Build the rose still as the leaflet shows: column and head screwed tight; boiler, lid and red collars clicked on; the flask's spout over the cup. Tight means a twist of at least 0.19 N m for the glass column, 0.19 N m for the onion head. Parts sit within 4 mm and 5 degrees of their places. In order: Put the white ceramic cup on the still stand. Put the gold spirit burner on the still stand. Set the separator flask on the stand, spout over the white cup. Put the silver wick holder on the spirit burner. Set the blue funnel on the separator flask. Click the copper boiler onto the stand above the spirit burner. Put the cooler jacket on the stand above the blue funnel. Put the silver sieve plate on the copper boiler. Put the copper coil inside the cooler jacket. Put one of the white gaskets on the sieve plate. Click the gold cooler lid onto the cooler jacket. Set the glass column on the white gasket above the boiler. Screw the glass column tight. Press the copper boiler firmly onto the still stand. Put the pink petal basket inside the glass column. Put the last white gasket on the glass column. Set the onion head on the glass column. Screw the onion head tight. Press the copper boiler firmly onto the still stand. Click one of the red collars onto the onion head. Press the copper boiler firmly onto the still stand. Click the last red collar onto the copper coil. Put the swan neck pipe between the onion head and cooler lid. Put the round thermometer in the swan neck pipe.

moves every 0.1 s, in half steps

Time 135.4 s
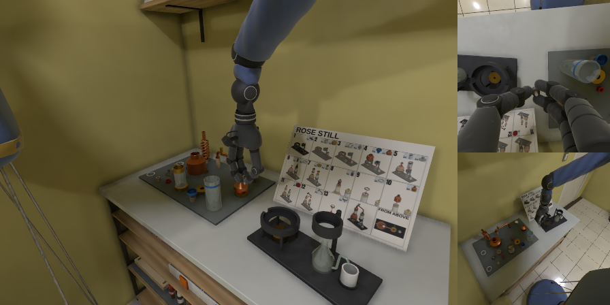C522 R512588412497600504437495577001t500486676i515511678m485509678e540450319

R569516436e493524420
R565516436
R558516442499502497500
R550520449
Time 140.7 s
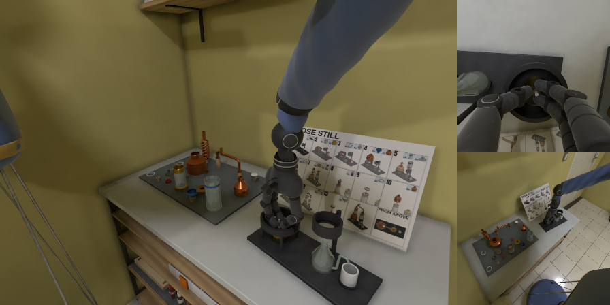C522 R533613391498600504437495578002t500486676i515511678m485510678e537465298

hold
hold
hold
R498496499498500499500
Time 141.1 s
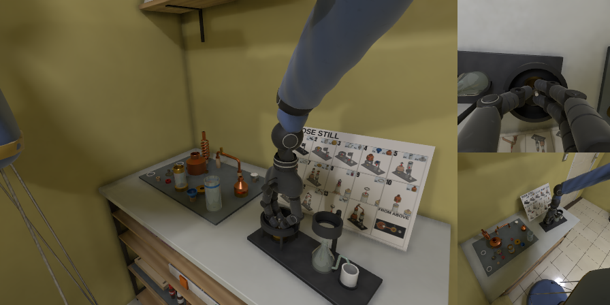C522 R533613391498600504437495578001t500486676i515511678m485510678e537465298

hold
R498496499498500499500
R498496499
hold
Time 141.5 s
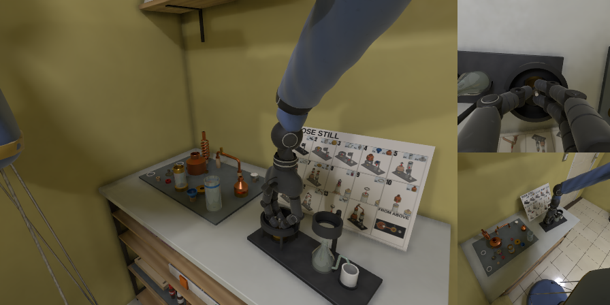C522 R534612391498600503437497578001t500486676i515511678m485510678e537465299

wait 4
Ri500498499
Rm500499500
Rt500501500
hold
hold
